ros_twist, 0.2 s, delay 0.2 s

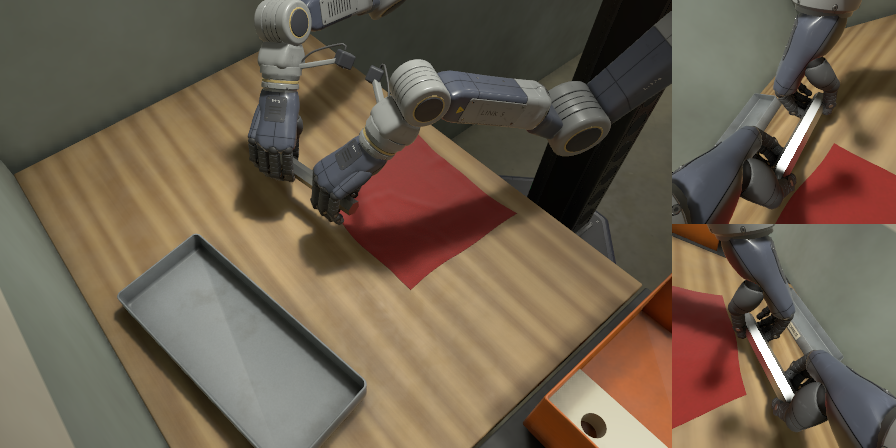R 647 -154 885, 0 1 -100, 74 67 1, 10, tips 18 35 123, 20 64 125, 4 56 123, -13 58 122, -28 60 109. L 625 -41 886, 1 0 -100, -94 35 -1, 10, tips 18 -36 122, 20 -64 125, 5 -57 122, -12 -58 122, -28 -59 109. Base. Camera 927 405 1574, -32 -49 -81, -80 60 -5

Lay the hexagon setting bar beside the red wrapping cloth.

right_twist: {linear: {x: -0.195, y: 0.118, z: -0.004}, angular: {x: -0.02, y: 0.02, z: -0.21}}
right_gripper: {position: 0.000}
right_thumb: {thumb_x: -0.004, thumb_y: 0.005, thumb_z: -0.001}
right_index: {index_x: 0.004, index_y: -0.009, index_z: 0.000}
right_middle: {middle_x: 0.000, middle_y: 0.000, middle_z: 0.000}
right_ring: {ring_x: 0.000, ring_y: 0.000, ring_z: 0.000}
right_little: {little_x: 0.000, little_y: 0.000, little_z: 0.000}
left_twist: {linear: {x: -0.169, y: 0.117, z: -0.010}, angular: {x: 0.02, y: 0.02, z: -0.21}}
left_gripper: {position: 0.000}
left_thumb: {thumb_x: 0.000, thumb_y: 0.000, thumb_z: 0.000}
left_index: {index_x: 0.000, index_y: 0.000, index_z: 0.000}
left_middle: {middle_x: 0.000, middle_y: 0.000, middle_z: 0.000}
left_ring: {ring_x: 0.000, ring_y: 0.000, ring_z: 0.000}
left_little: {little_x: 0.000, little_y: 0.000, little_z: 0.000}
cmd_vel: {linear: {x: 0.000, y: 0.000}, angular: {z: 0.00}}
